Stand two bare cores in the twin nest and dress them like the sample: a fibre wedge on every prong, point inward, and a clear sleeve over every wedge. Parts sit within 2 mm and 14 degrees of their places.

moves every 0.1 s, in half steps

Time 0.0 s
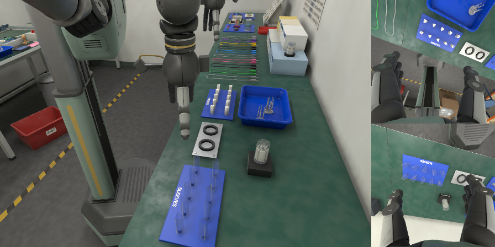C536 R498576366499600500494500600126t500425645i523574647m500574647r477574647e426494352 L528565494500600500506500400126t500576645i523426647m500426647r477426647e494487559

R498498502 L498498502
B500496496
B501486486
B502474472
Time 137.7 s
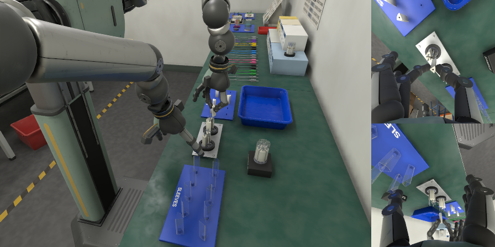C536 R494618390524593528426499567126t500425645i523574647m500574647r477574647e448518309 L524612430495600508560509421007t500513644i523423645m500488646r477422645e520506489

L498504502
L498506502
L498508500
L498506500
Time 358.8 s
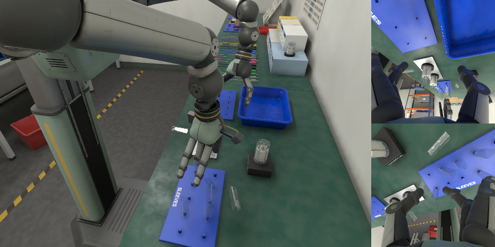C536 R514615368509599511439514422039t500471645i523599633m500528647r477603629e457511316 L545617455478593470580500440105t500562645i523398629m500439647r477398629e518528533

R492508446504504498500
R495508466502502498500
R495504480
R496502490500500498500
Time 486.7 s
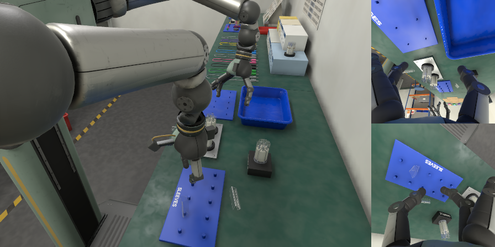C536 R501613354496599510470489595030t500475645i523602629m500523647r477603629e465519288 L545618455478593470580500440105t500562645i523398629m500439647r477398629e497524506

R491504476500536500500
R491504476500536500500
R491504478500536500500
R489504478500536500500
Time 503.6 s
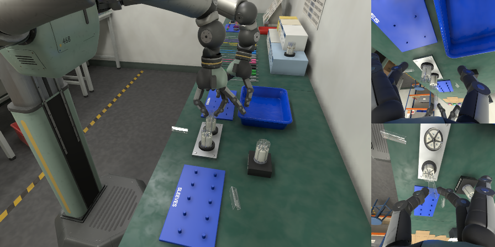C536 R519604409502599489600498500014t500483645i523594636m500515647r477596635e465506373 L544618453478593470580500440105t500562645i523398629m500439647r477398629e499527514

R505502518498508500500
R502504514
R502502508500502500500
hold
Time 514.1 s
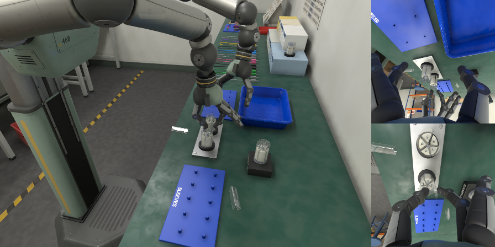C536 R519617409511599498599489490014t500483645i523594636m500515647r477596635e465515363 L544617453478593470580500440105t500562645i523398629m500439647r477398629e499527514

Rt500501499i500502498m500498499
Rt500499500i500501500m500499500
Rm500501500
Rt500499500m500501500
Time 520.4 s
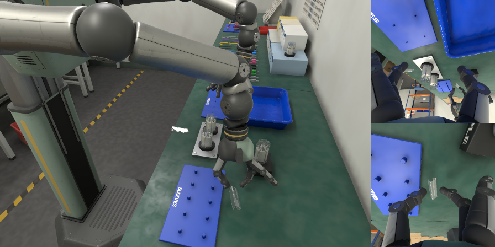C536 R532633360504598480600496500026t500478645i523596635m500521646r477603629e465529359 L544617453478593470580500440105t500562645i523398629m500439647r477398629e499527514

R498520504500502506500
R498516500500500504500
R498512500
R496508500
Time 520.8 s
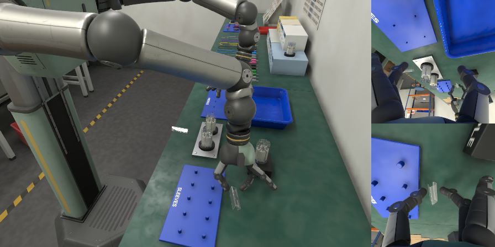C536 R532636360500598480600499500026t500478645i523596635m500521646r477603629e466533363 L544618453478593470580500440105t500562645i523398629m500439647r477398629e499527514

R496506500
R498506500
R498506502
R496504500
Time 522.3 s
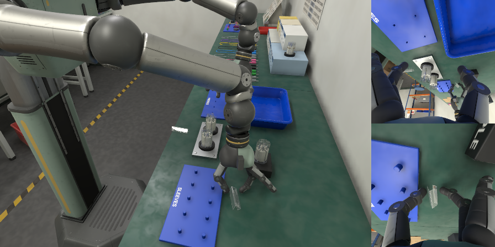C536 R532639360501598480600499500026t500478645i523596635m500521646r477603629e466535363 L544617453478593470580500440105t500562645i523398629m500439647r477398629e499527514

hold
hold
Rt500499501
Rt500498501
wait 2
Rt500502500i500507494m500497500
Rt500504500m500496500
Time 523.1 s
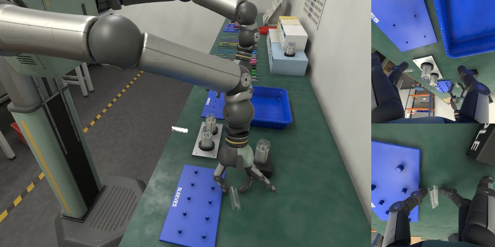C536 R532639361500598480600499500024t500479645i523597634m500520646r477603629e466535363 L544617453478593470580500440105t500562645i523398629m500439647r477398629e499527514

Rm500496500
R498498498500500500500t500504500m500496500
Rt500504500m500496500
Rt500504500m500496500
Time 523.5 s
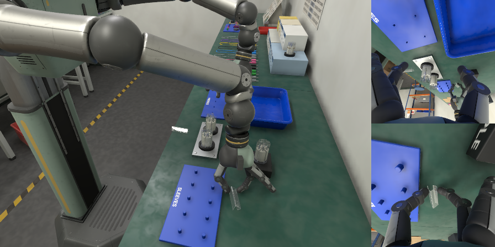C536 R532639361500598480600500500016t500482645i523601631m500516647r477603629e466535363 L544618453478593470580500440105t500562645i523398629m500439647r477398629e499527514

Rt500504500m500495500
Rt500501500i500501499m500497499r500499501
R496500500i500499500r500496503
Ri500499501r500495504
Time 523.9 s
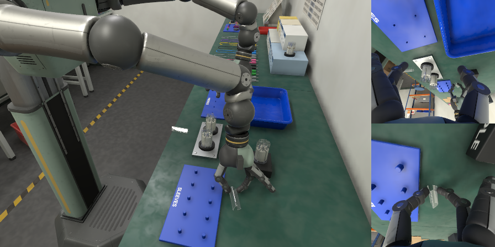C536 R532639361500598480600500500014t500483645i523598633m500515647r477600631e466535363 L544617453478593470580500440105t500562645i523398629m500439647r477398629e499527514

Rt500501499r500495504
Ri500501499r500497503
hold
Rr500498502
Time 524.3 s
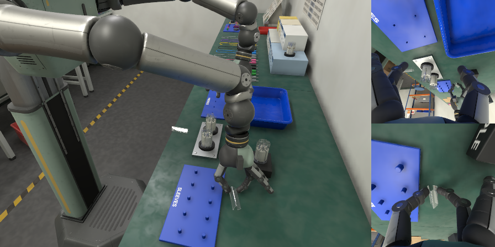C536 R532639361500598480600500500014t500483644i523598633m500515647r477597634e466535363 L544617453478593470580500440105t500562645i523398629m500439647r477398629e499527514

Ri500498501
Ri500497502r500499500
hold
hold
R496496500i500499501r500500501
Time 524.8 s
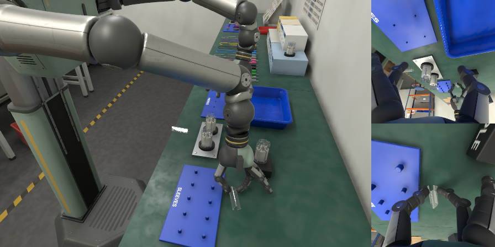C536 R532639361500598480600500500014t500483644i523596635m500515646r477595635e466535363 L544617453478593470580500440105t500562645i523398629m500439647r477398629e499527514

R496494500
R496492498
R496492498m500498499r500499500
R498492500t500501500r500502499
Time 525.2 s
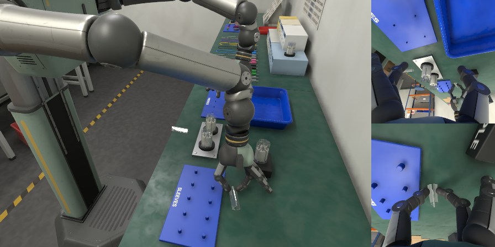C536 R532638361500598480600500500012t500484644i523595635m500513646r477595636e466534363 L544618453478593470580500440105t500562645i523398629m500439647r477398629e499527514

R498492500r500501499
Rt500501501i500508494m500499501r500508494
Rt500503501m500498501
Rt500504500
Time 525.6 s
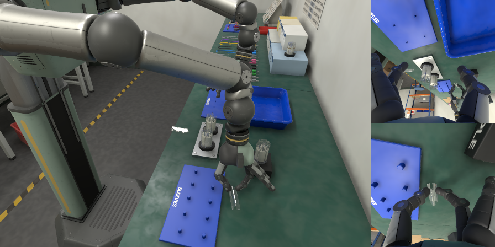C536 R532637361500598480600500500009t500485645i523601630m500512646r477601630e466534363 L544617453478593470580500440105t500562645i523398629m500439647r477398629e499527514

Rt500505500m500496500
Rt500505500m500496500
Rt500505500m500496500
Rt500501499i500499500m500498499
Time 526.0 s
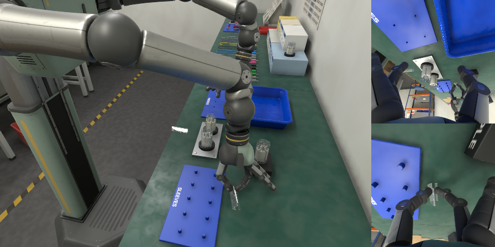C536 R532637361500598480600500500003t500489645i523602629m500510647r477602630e466534363 L544617453478593470580500440105t500562645i523398629m500439647r477398629e499527514

Rt500501499i500497503m500497498r500498502
Ri500495504r500497503
Rt500503499m500496499
hold
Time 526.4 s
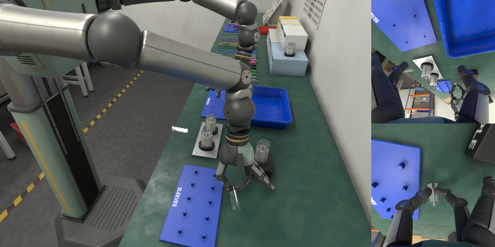C536 R532637361500598480600500500003t500489645i523598633m500509646r477600632e466534363 L544618453478593470580500440105t500562645i523398629m500439647r477398629e499527514

Ri500497502
hold
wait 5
Rt500502500m500497499r500499501
Rt500501500m500499500r500499500
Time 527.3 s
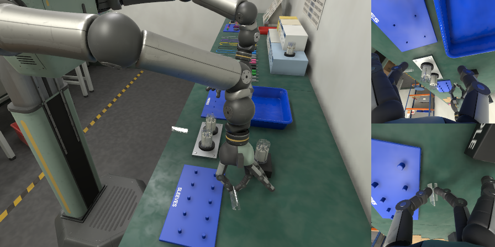C536 R532637361500598480600500500002t500489645i523595635m500509647r477599632e466534363 L544617453478593470580500440105t500562645i523398629m500439647r477398629e499527514

R496498500t500499500m500501500r500501500
Rr500501499
Rt500499500m500501500
Rt500498500m500501500r500501499
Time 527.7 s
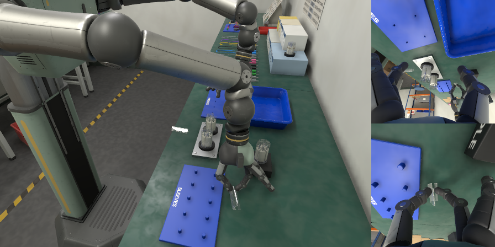C536 R532637361500598480600500500004t500488645i523595635m500510647r477599632e466534363 L544618453478593470580500440105t500562645i523398629m500439647r477398629e499527514

Rt500496500m500504500
Rt500492500i500502498m500507500r500501499
Rt500490500i500505497m500510500r500502498
Ri500506496r500503498
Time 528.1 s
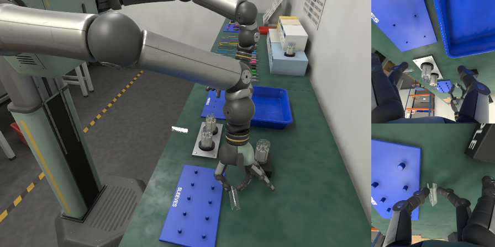C536 R532637361500598480600500500013t500484645i523596634m500515647r477599632e466534363 L544618453478593470580500440105t500562645i523398629m500439647r477398629e499527514

Ri500505496
Rr500502498
R496496498i500501499
R496488498
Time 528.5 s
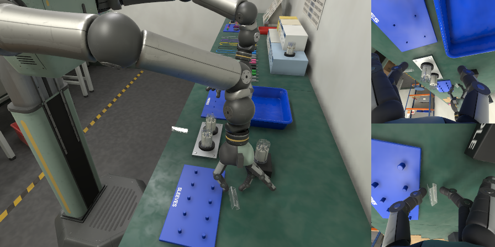C536 R532637361500598480600500500026t500477645i523599632m500521647r477602630e466534362 L544617453478593470580500440105t500562645i523398629m500439647r477398629e499527514

R496480500
R496476500i500503497
R494478500
R496484500
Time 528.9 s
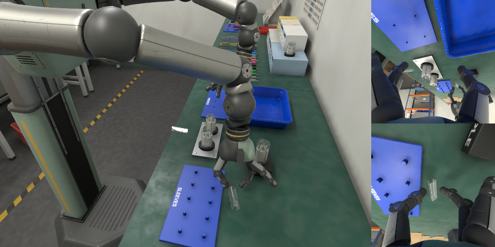C536 R532633360501598480600499500026t500477645i523600631m500521647r477602629e466531361 L544617453478593470580500440105t500562645i523398629m500439647r477398629e499527514

R496494500i500503497
hold
hold
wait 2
Rt500492502m500508502
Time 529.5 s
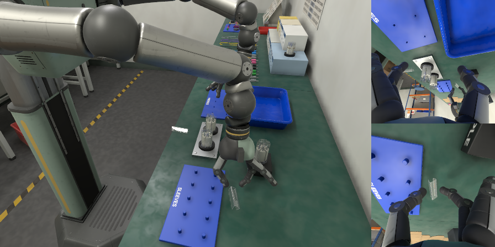C536 R532632360500598480600500500026t500477645i523600632m500521647r477602629e466530361 L544617453478593470580500440105t500562645i523398629m500439647r477398629e499527514

Rt500475505m500524504
Rt500462503m500541502
Rt500457499m500544498
Rt500468496m500532495
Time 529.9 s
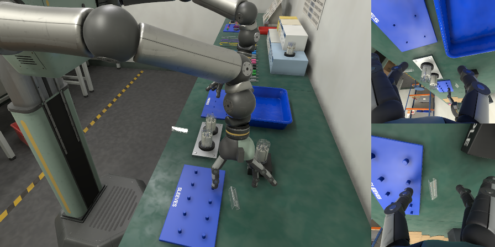C536 R532632360500598480600500500106t500440649i523600632m500564650r477602629e466530361 L544617453478593470580500440105t500562645i523398629m500439647r477398629e499527514

hold
Rt500488496m500506498
hold
Rt500496499
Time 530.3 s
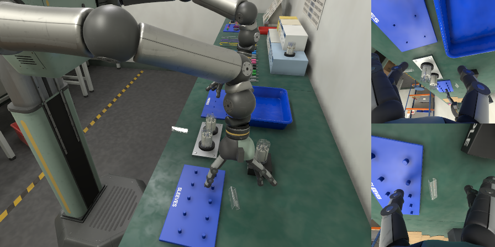C536 R532632360500598480600500500126t500426645i523600632m500574647r477602629e466530361 L544617453478593470580500440105t500562645i523398629m500439647r477398629e499527514

Rt500502499i500503497m500496500
Rt500507500m500493500
Rt500510500m500490500
Rt500510500i500503497m500490500
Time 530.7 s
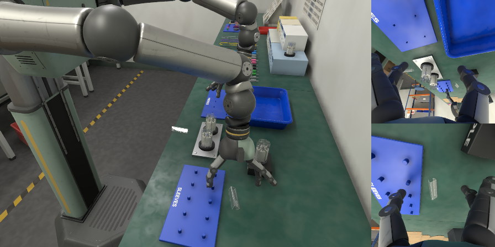C536 R532632360500598480600500500114t500433645i523600632m500565647r477602629e466530361 L544617453478593470580500440105t500562645i523398629m500439647r477398629e499527514

Rt500509500m500489500
Rt500508500i500503497m500489500
Rt500506500m500489500
Rt500506500m500489500
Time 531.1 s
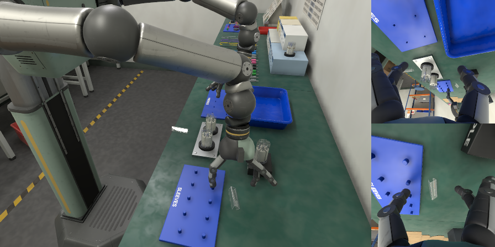C536 R532632360500598480600500500093t500442646i523599632m500552647r477602629e466530361 L544617453478593470580500440105t500562645i523398629m500439647r477398629e499527514

Rt500506499m500489498
Rt500507499m500489493
Rt500508499m500489489
Rt500509499m500489486
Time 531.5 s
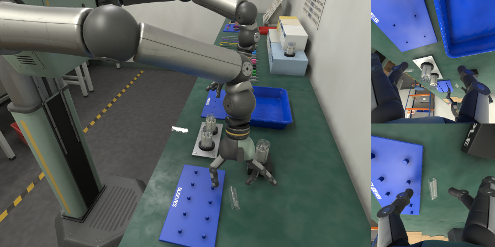C536 R532632360500598480600500500070t500449645i523599632m500537639r477602629e466530361 L544617453478593470580500440105t500562645i523398629m500439647r477398629e499527514

Rt500509497m500490490
Rt500509493m500490494
Rt500509490m500496498
Rt500510487m500497499
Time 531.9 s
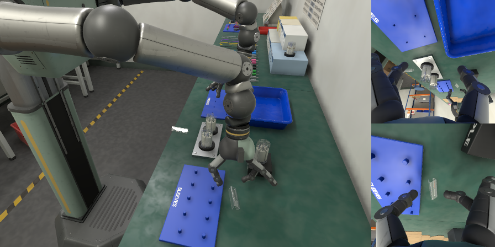C536 R532632360500598480600500500049t500461638i523599632m500527631r477602629e466530361 L544617453478593470580500440105t500562645i523398629m500439647r477398629e499527514

Rt500510489m500497500
Rt500509493
Rt500508497
Rt500496504i500503497m500498499r500499501
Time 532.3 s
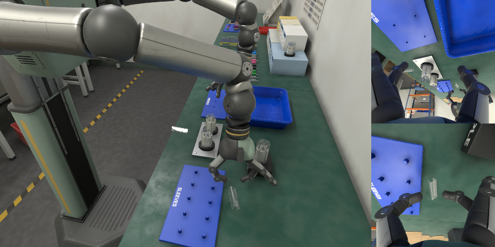C536 R532632360500598480600500500036t500471628i523599632m500525631r477602629e466530361 L544617453478593470580500440105t500562645i523398629m500439647r477398629e499527514

Rt500494503i500504497m500499500r500501500
Rt500498500
Rt500502498
hold
hold
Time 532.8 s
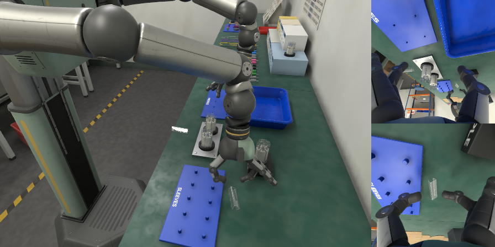C536 R532632360500598480600500500037t500469629i523602629m500524630r477603629e466530361 L544617453478593470580500440105t500562645i523398629m500439647r477398629e499527514

Rt500503500m500501500
Rt500498505m500505505
Rt500485514m500519514
Rt500467517m500537517
Rt500460512m500541511
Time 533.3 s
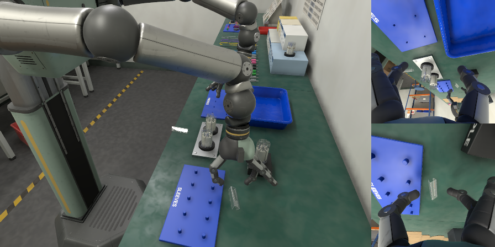C536 R532632360500598480600500500068t500457642i523603629m500543644r477603629e466530361 L544617453478593470580500440105t500562645i523398629m500439647r477398629e499527514

Rt500470504m500527503
Rt500485499m500512499
Rt500492498m500506499
Rm500505499
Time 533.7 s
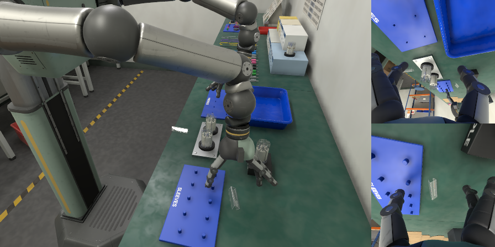C536 R532632360500598480600500500126t500427646i523603629m500572647r477603629e466530361 L544617453478593470580500440105t500562645i523398629m500439647r477398629e499527514

hold
R496498500500498500500t500504500m500497500
R496498498500490500500t500509500m500493500
R496498496500482502500t500511500m500490500e500492502
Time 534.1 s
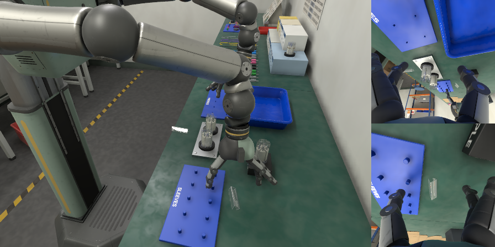C536 R532632360501598480600500505119t500431646i523603629m500568647r477603629e465530360 L544617453478593470580500440105t500562645i523398629m500439647r477398629e499527514

R496496494502474502500t500510499m500489499 Le502504490
R496494494502468502500t500508499m500489499e496498486
R498492494502466502500t500507500m500489500
R492500494502466502500t500506500m500490500
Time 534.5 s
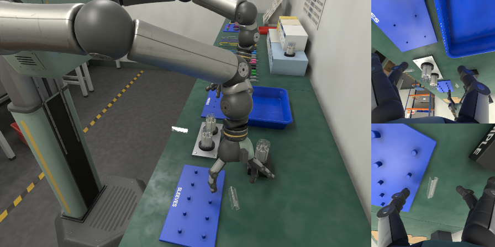C536 R532632359504598482596502529096t500441645i523603629m500555646r477603629e464528357 L544618453478593470580500440105t500562645i523398629m500439647r477398629e499527514

R496494496504466502500t500506500m500494500
R496496496504466502500t500507500m500495500e493508484
R496496494502466502500t500508499m500495500
R496496492502468502500t500502500m500498500r500499501
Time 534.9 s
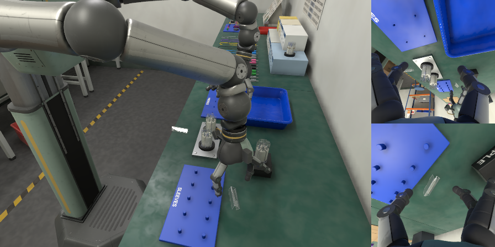C536 R531631359506599485587502550084t500447645i523603629m500549646r477603629e462527353 L544617453478593470580500440105t500562645i523398629m500439647r477398629e499526513

R498496494502466502500t500498500i500497502m500495500r500497503
R498494496502466500500t500498500i500500499m500499500r500499500
R496498496502466502500t500503500i500501499m500499500
R496498492502466502500t500502500m500499500e494510488
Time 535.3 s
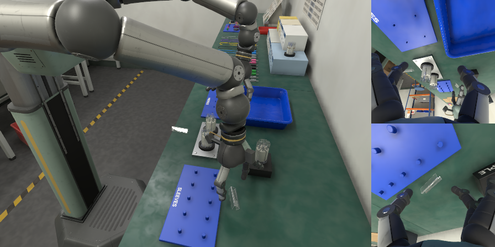C536 R531631357508599489569502573081t500447645i523602629m500546646r477599632e461525350 L544617453478593470580500440105t500562645i523398629m500439647r477398629e499526513

R496498494502466502500t500503500i500499501m500496500r500501499
R496500494502466502500t500503500i500500501m500501500r500504497
R500498496504466502500m500498500
R496502496504468502500t500503500m500502500e498514492
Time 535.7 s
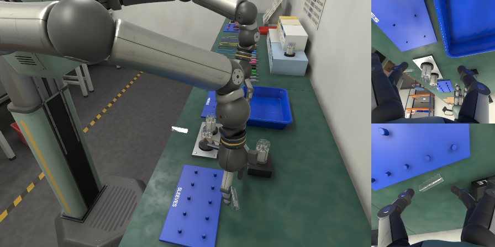C536 R531631357509599494548501588077t500450645i523603629m500545646r477601630e459525347 L544617453478593470580500440105t500562645i523398629m500439647r477398629e499527514

R496502494502466502500
R496504492502466502500
R496504494502466502500
R496500496502466500500
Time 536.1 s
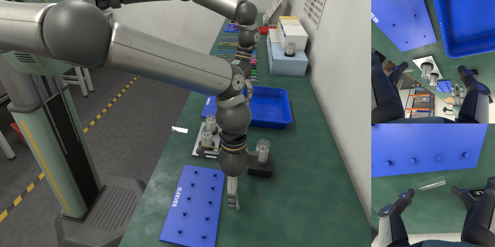C536 R531632355509600497523501597077t500451645i523603629m500546646r477602629e458526345 L544618453478593470580500440105t500562645i523398629m500439647r477398629e499526513

R496500496502466500500e498514496
R494500494502470502500 Le500508492
R496500494502476502500
R496500498500484502500
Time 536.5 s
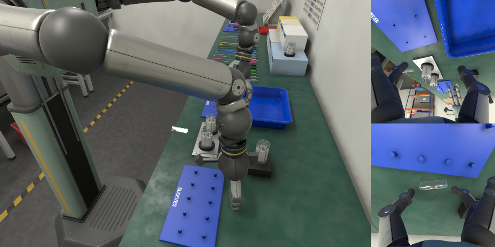C536 R531633354508600501502499600077t500451645i523602629m500546646r477602629e457528343 L544618453478593470580500440105t500562645i523398629m500439647r477398629e499527514

hold
R496498502500498500500
hold
hold
hold
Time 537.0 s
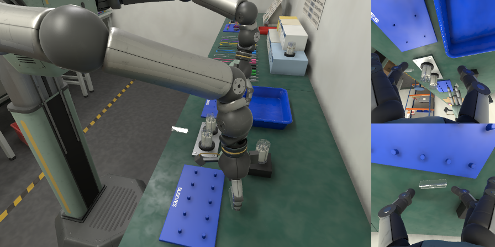C536 R531633354508600501501499600077t500451645i523602629m500546646r477602629e457527343 L544617453478593470580500440105t500562645i523398629m500439647r477398629e499527514

R498498500
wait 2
R498506502
R498516502
R498520502
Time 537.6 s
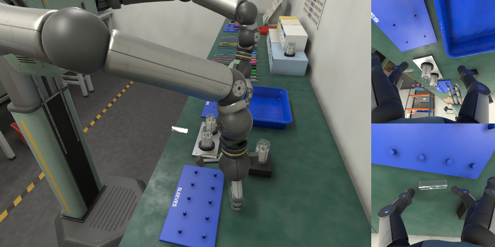C536 R531634355508600501501499600077t500451645i523602629m500546646r477602629e457529344 L544617453478593470580500440105t500562645i523398629m500439647r477398629e499527513

R500516502
R498512502
R496510500
R496508500
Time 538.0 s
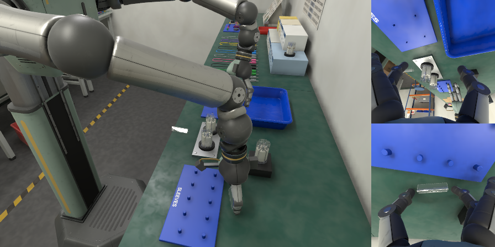C536 R531638355508600501501499600077t500451645i523602629m500546646r477602629e458531345 L544618453478593470580500440105t500562645i523398629m500439647r477398629e499527514

R498506500
R498504500
R496502500
hold
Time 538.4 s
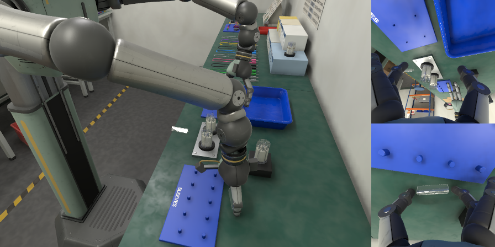C536 R531639355508600501501499600077t500451645i523602629m500546646r477602629e458532345 L544617453478593470580500440105t500562645i523398629m500439647r477398629e499527514

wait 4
Rt500503500m500496500
Rt500504500m500495500
Rm500495500
Rt500503500m500495500
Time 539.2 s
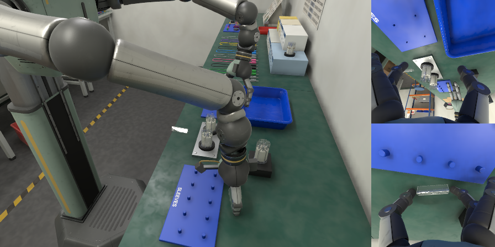C536 R531639355508600501501499600070t500454645i523602629m500543646r477602629e458532345 L544617453478593470580500440105t500562645i523398629m500439647r477398629e499527513

Rm500495500
Rt500503500m500495500
Rt500504500m500495500
Rt500504500m500495500
